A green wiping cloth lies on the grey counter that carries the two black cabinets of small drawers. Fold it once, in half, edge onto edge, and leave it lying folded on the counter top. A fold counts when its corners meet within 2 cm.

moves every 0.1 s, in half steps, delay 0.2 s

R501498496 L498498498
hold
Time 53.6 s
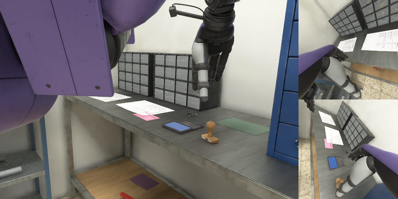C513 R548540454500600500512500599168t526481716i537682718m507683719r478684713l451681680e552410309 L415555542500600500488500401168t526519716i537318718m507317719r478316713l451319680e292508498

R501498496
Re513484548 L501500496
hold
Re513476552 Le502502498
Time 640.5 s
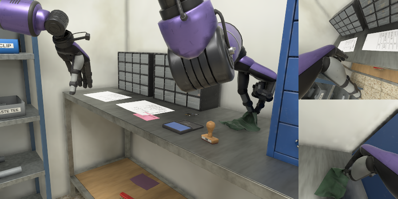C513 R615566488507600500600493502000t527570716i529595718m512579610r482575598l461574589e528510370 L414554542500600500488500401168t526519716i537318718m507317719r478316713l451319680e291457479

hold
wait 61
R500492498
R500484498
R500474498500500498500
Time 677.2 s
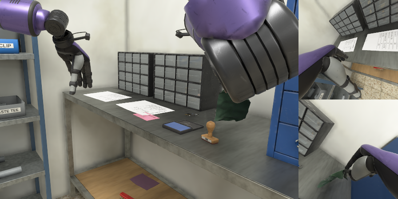C513 R592535485529595512577469556000t526570716i529594718m512579610r482575598l461574589e538506333 L414554542500600500488500401168t526519716i537318718m507317719r478316713l451319680e291456479

hold
hold
hold
hold
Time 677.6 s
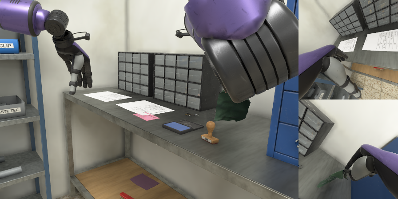C513 R592535485529595512577469556000t526570716i529594718m512579610r482575598l461574589e538506333 L414554542500600500488500401168t526519716i537318718m507317719r478316713l451319680e291456479

hold
hold
hold
hold
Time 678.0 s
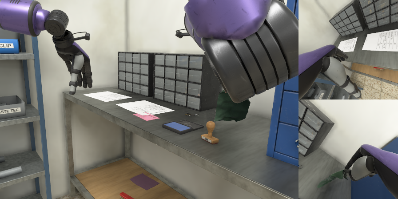C513 R592535485529595512577469556000t526570716i529594718m512579610r482575598l461574589e538506333 L414554542500600500488500401168t526519716i537318718m507317719r478316713l451319680e291456479

hold
hold
hold
hold
hold
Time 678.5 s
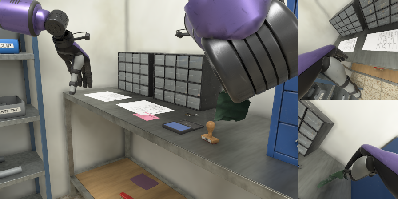C513 R592535485529595512577469556000t526570716i529594718m512579610r482575598l461574589e538506333 L414554542500600500488500401168t526519716i537318718m507317719r478316713l451319680e291456479

hold
hold
hold
hold
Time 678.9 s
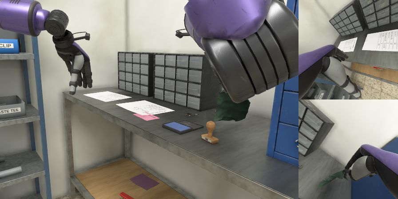C513 R592535485529595512577469556000t526570716i529594718m512579610r482575598l461574589e538506333 L414554542500600500488500401168t526519716i537318718m507317719r478316713l451319680e291456479

hold
hold
hold
hold
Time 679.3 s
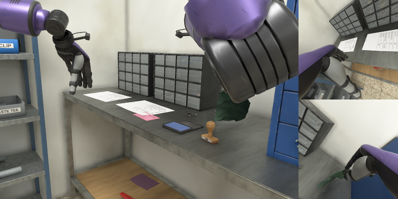C513 R592535485529595512577469556000t526570716i529594718m512579610r482575598l461574589e538506333 L414554542500600500488500401168t526519716i537318718m507317719r478316713l451319680e291456479

hold
hold
hold
R501500496502506500500
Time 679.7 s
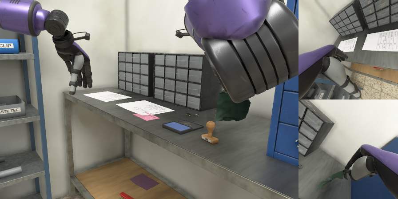C513 R592535485529595512577469556000t526570716i529594718m512579610r482575598l461574589e538506333 L414554542500600500488500401168t526519716i537318718m507317719r478316713l451319680e291456479

R503500496502514500500
R504500499502524500500
R506498499502530500500
R504502499500532500500
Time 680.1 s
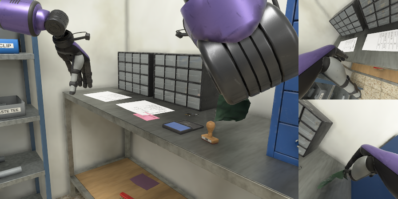C513 R593535484530595511580469551000t526570716i529594718m512579610r482575598l461574589e534509338 L414554542500600500488500401168t526519716i537318718m507317719r478316713l451319680e291457479

R504502499500534498500e466518596
R506500499500534498500
R506500499500534500500
R506500499500534500500
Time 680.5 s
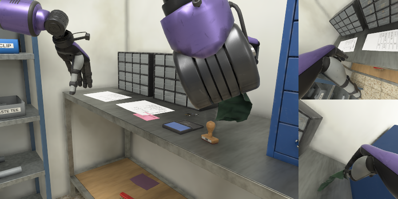C513 R594536484531595507589468532000t526570716i529594718m512579610r482575598l461574589e527512347 L414554542500600500488500401168t526519716i537318718m507317719r478316713l451319680e291457479

R506500501500532500500
R506500501500532500500
R506498499500534500500
R506498499500534500500e482488596
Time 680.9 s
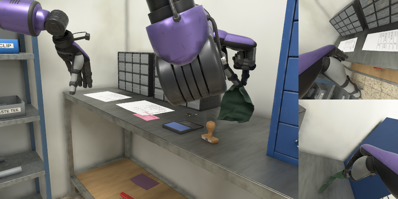C513 R595536484532595501594468508000t526570716i529594718m512579610r482575598l461574589e520515361 L414554542500600500488500401168t526519716i537318718m507317719r478316713l451319680e291457479

R506498499500532498500
R506500497500530500500e467486594
R506500497500526500500e452488594
R504498499500522500500
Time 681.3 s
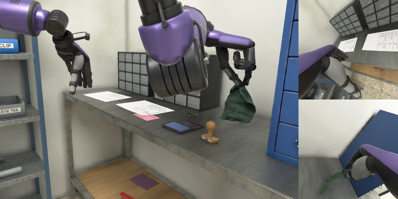C513 R597536483531595495594468485000t526570716i529594718m512579610r482575598l461574589e516514375 L414554542500600500488500401168t526519716i537318718m507317719r478316713l451319680e291457479

R502498498500518498500
R504498499500512498500
R503500496500508500500
R501498496498504500500
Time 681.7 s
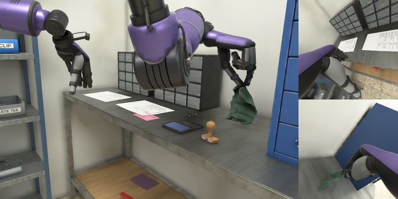C513 R598536483529595490589469467000t526570716i529594718m512579610r482575598l461574589e509513388 L414554542500600500488500401168t526519716i537318718m507317719r478316713l451319680e291457479

hold
hold
hold
hold
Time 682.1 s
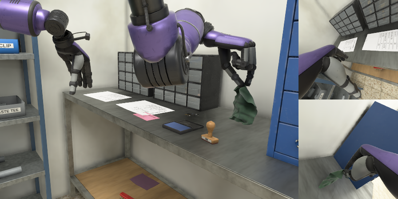C513 R598536483529595489588469465000t526570716i529594718m512579610r482575598l461574589e509512389 L414554542500600500488500401168t526519716i537318718m507317719r478316713l451319680e291457479

hold
hold
hold
hold
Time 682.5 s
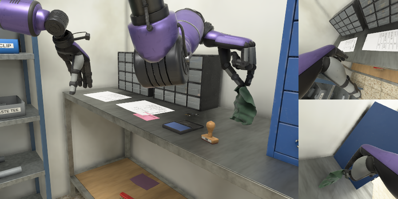C513 R598536483529595489588469465000t526570716i529594718m512579610r482575598l461574589e509512389 L414554542500600500488500401168t526519716i537318718m507317719r478316713l451319680e291457479

hold
hold
hold
hold
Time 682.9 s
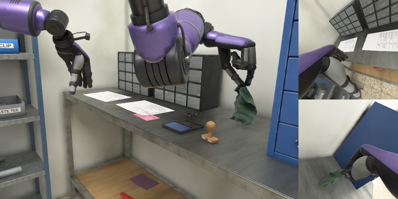C513 R598536483529595489588469465000t526570716i529594718m512579610r482575598l461574589e509512389 L414554542500600500488500401168t526519716i537318718m507317719r478316713l451319680e291457479

hold
hold
hold
hold
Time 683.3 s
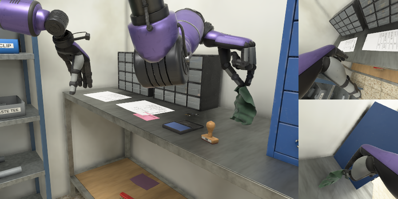C513 R598536483529595489588469465000t526570716i529594718m512579610r482575598l461574589e509512389 L414554542500600500488500401168t526519716i537318718m507317719r478316713l451319680e291457479

hold
hold
hold
hold
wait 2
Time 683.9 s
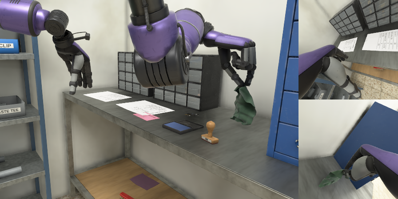C513 R598536483529595489588469465000t526570716i529594718m512579610r482575598l461574589e509512389 L414554542500600500488500401168t526519716i537318718m507317719r478316713l451319680e291457479

hold
hold
hold
hold
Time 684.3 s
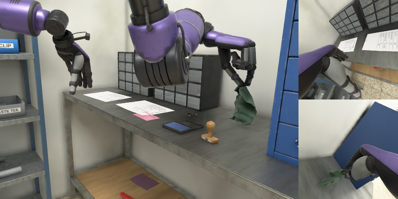C513 R598536483529595489588469465000t526570716i529594718m512579610r482575598l461574589e509512389 L414554542500600500488500401168t526519716i537318718m507317719r478316713l451319680e291457479

hold
hold
hold
hold
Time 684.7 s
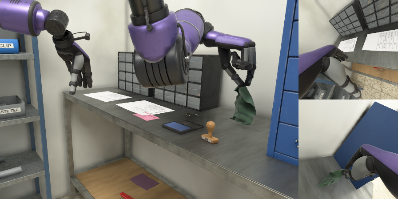C513 R598536483529595489588469465000t526570716i529594718m512579610r482575598l461574589e509512389 L414554542500600500488500401168t526519716i537318718m507317719r478316713l451319680e291457479

hold
hold
hold
hold
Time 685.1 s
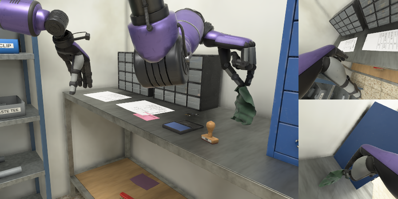C513 R598536483529595489588469465000t526570716i529594718m512579610r482575598l461574589e509512389 L414554542500600500488500401168t526519716i537318718m507317719r478316713l451319680e291457479

hold
hold
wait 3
R499498496502502500500
R499498494
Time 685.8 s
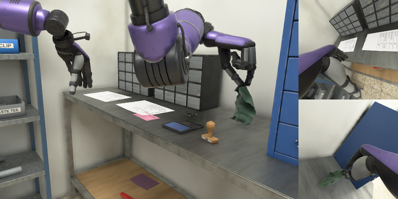C513 R598536483529595489588469465000t526570716i529594718m512579610r482575598l461574589e509512389 L414554542500600500488500401168t526519716i537318718m507317719r478316713l451319680e291457479

R501498492
R501500490
R499500490
R499498492
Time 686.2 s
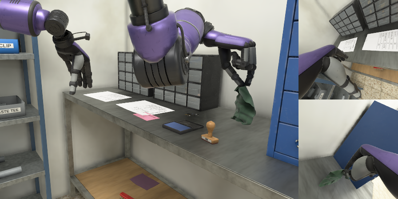C513 R598536482529595489588469464000t526570716i529594718m512579610r482575598l461574589e508512388 L414554542500600500488500401168t526519716i537318718m507317719r478316713l451319680e291457479

R499498492
R499498490
R499500490
R495500491
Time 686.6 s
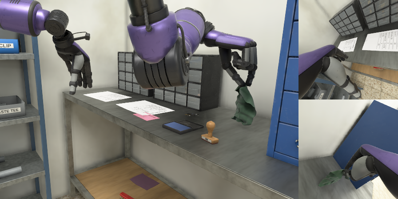C513 R598536481529595489588469465000t526570716i529594718m512579610r482575598l461574589e508513387 L414554542500600500488500401168t526519716i537318718m507317719r478316713l451319680e291457479

R467498487
R434498483
R416498482
R430500484
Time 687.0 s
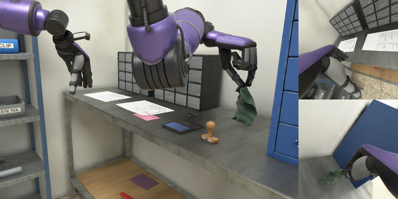C513 R596536479529595489588469465000t526570716i529594718m512579610r482575598l461574589e507514386 L414554542500600500488500401168t526519716i537318718m507317719r478316713l451319680e291457479

R498504498
R573506512e543474551
R615506518e566462564
R607508517
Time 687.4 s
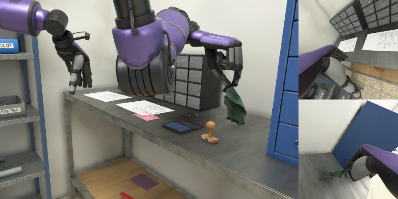C513 R584536477531595490588468465000t526570716i529594718m512579610r482575598l461574589e500517382 L414554542500600500488500401168t526519716i537318718m507317719r478316713l451319680e291457479

R534530503502500502500
R459558490
R430582484
R440590483e456518480
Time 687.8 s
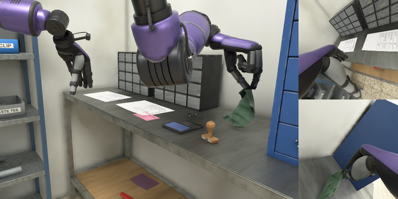C513 R601543480526596487589471464000t526570716i529594718m512579610r482575598l461574589e507513387 L414554542500600500488500401168t526519716i537318718m507317719r478316713l451319680e291457479

R463572489
R481540493
R490510497
hold
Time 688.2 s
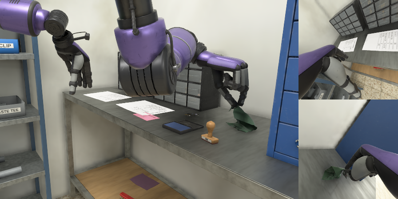C513 R591559478530595489588468464000t526570716i529594718m512579610r482575598l461574589e499517380 L414554542500600500488500401168t526519716i537318718m507317719r478316713l451319680e291457479

hold
R501500496
hold
hold
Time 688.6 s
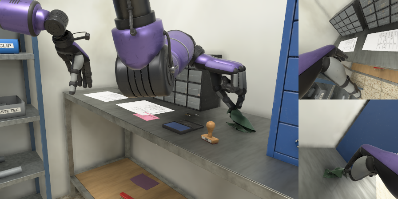C513 R590559478529595489588469464000t526570716i529594718m512579610r482575598l461574589e499517380 L414554542500600500488500401168t526519716i537318718m507317719r478316713l451319680e291457479

hold
hold
hold
hold
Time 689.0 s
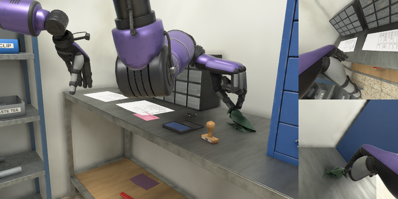C513 R590559478529595489588469464000t526570716i529594718m512579610r482575598l461574589e499517380 L414554542500600500488500401168t526519716i537318718m507317719r478316713l451319680e291457479

hold
hold
R500492498
R502486500500498500500
R502478502
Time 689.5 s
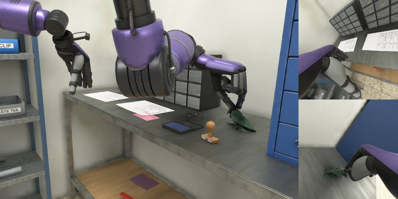C513 R590559478529595489588469464000t526570716i529594718m512579610r482575598l461574589e499517380 L414554542500600500488500401168t526519716i537318718m507317719r478316713l451319680e291457479

R500474500
R500472502500498500500
R500472502
R498472502500498500500
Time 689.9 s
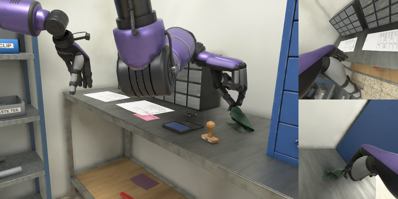C513 R590555479529595489588469465000t526570716i529594718m512579610r482575598l461574589e500517381 L414554542500600500488500401168t526519716i537318718m507317719r478316713l451319680e291457479

R494472501500498500500
R492472503500498500500
R492472503
R490474503500498500500
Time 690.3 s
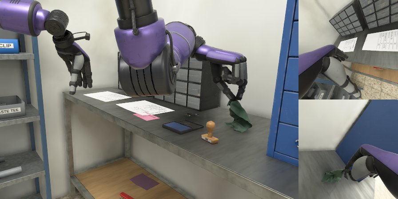C513 R589550480529595490589469467000t526570716i529594718m512579610r482575598l461574589e500517381 L414554542500600500488500401168t526519716i537318718m507317719r478316713l451319680e291457479

R487476504e506490531
R483478504500498500500e506490531
R481478503
R482478501500498502500
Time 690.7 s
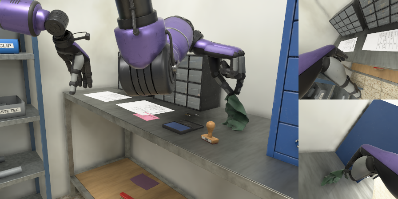C513 R587544481529595490590469468000t526570716i529595718m512579610r482575598l461574589e500517382 L414554542500600500488500401168t526519716i537318718m507317719r478316713l451319680e291457479

R479480503
R477484503500498500500
R475486503
R476488501500498500500
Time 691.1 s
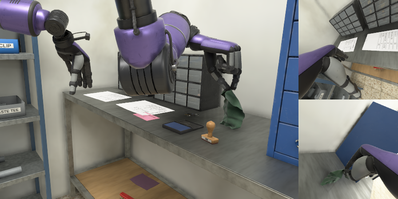C513 R582540482529595491590470470000t526570716i529595718m512579610r482575598l461574589e499517383 L414554542500600500488500401168t526519716i537318718m507317719r478316713l451319680e291457479

R474488500
R474490498
R474492500498498500500
R476496501
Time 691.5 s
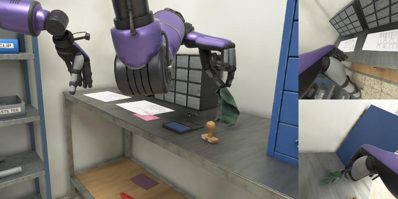C513 R578537483529595491591469471000t526570716i529595718m512579610r482575598l461574589e497517383 L414554542500600500488500401168t526519716i537318718m507317719r478316713l451319680e291457479

R478498499500498502500
R482498497
R486500496
R488500496
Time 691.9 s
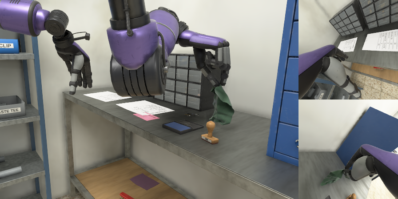C513 R572536483530595491591469472000t526570716i529595718m512579610r482575598l461574589e494518383 L414554542500600500488500401168t526519716i537318718m507317719r478316713l451319680e291457479

R492500497
R498502498500498500500
R505508497500498502500
R512516498500498502500e512492518
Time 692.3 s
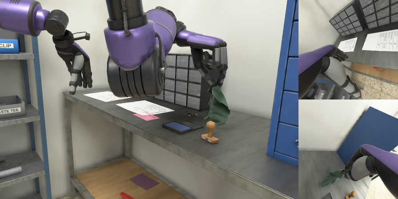C513 R570537483529595492591469472000t526570716i529595718m512579610r482575598l461574589e493518383 L414554542500600500488500401168t526519716i537318718m507317719r478316713l451319680e291457479

R516520498502498502500e516492516
R521520497501496504500e512494514
R521518497e510494516
R522514499502496502500t502517494
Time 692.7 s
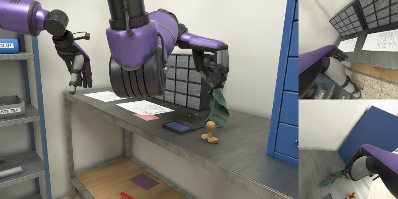C513 R572540483528595492592470474000t526570716i529595718m512579610r482575598l461574589e495518382 L414554542500600500488500401168t526519716i537318718m507317719r478316713l451319680e291457479

R520514499
R522514499502496502500
R522514499
R525514497502496502500
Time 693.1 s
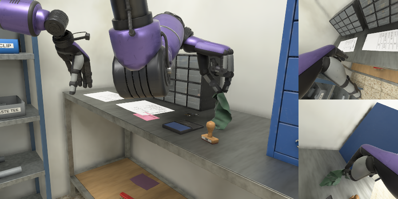C513 R577544484526596492593473476000t526570716i529595718m512579610r482575598l461574589e497518380 L414554542500600500488500401168t526519716i537318718m507317719r478316713l451319680e291457479

R522514499
R522514499502496502500
R522512499
R522514499504496501500
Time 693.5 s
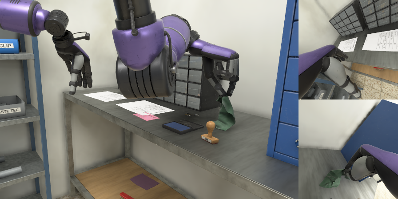C513 R582548484524597493594475479000t526570716i529595718m512579610r482575598l461574589e500518379 L414554542500600500488500401168t526519716i537318718m507317719r478316713l451319680e291457479

R522514499504496501500
R525514497502496502500
R525514497
R522514499502498502500
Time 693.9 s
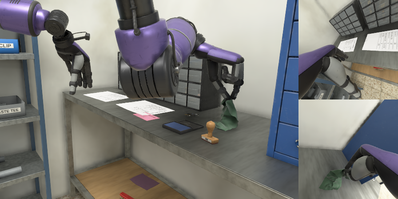C513 R587552485523597495595477481000t526570716i529595718m512579610r482575598l461574589e502517378 L414554542500600500488500401168t526519716i537318718m507317719r478316713l451319680e291457479

R520514501502496502500
R522512499502496500500
R524512499502496500500
R524514499e520490517
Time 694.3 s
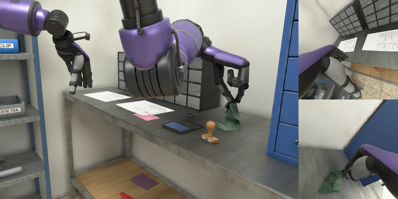C513 R592555485520598495596479483000t526570716i529595718m512579610r482575598l461574589e504517378 L414554542500600500488500401168t526519716i537318718m507317719r478316713l451319680e291457479

R522514499504496503500
R522514499
R523514497502496502500
R522514499
